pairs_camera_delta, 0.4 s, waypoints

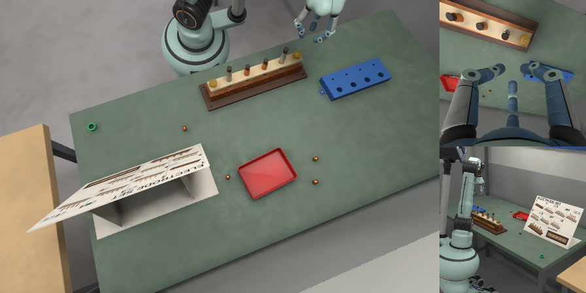R 272 -339 651, 2 31 95, 99 -12 2, 31, tips 0 -24 147, 21 12 146, -21 12 146. Base. Camera 760, -2 -30 -95

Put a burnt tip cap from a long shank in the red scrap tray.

position x=-34 y=-13 z=+30 rotation rx=+0.6 ry=+4.6 rz=+13.5 grip=+1 thumb thumb_x=+0 thumb_y=+0 thumb_z=+0 index index_x=+0 index_y=+0 index_z=+0 middle middle_x=+0 middle_y=+0 middle_z=+0
